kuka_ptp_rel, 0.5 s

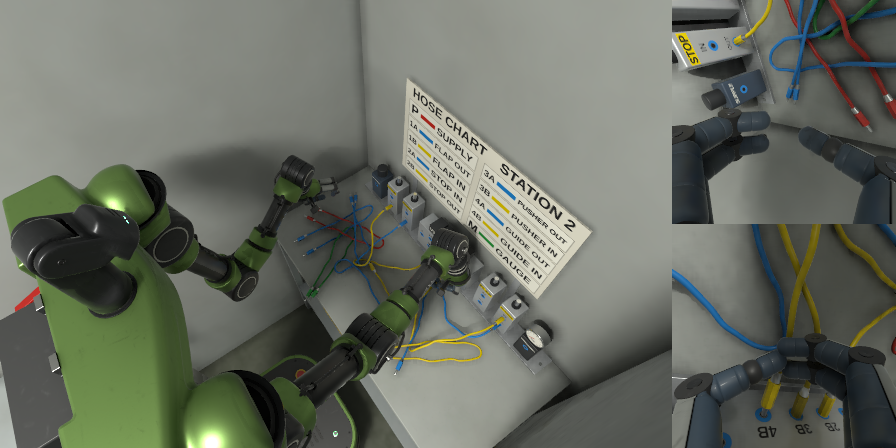R joints -17 41 48 -21 -89 -100, 652 -41 46, -21 27 -94, -40 86 33, 0, tips 0 -7 128, 12 3 129, -12 5 130. L joints 19 6 116 -13 -115 -41, 542 372 150, 64 0 -77, -72 34 -60, 23, tips 0 21 130, 12 -20 130, -12 -20 131. Torso joints 664. Base. Camera 212 -380 1277, 22 48 -85, 83 -54 -10

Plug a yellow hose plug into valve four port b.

R: PTP_REL {A1 1.38, A2 -5.04, A3 7.41, A4 3.33, A5 1.12, A6 15.76}
R: GRIP(15.5)
R: SET_thumb({thumb_x 0.0, thumb_y -7.1, thumb_z 0.6})
R: SET_index({index_x 0.0, index_y 6.8, index_z 0.1})
R: SET_middle({middle_x 0.0, middle_y 6.7, middle_z 0.7})
L: PTP_REL {A1 0.03, A2 -0.03, A3 0.05, A4 0.01, A5 0.00, A6 -0.02}
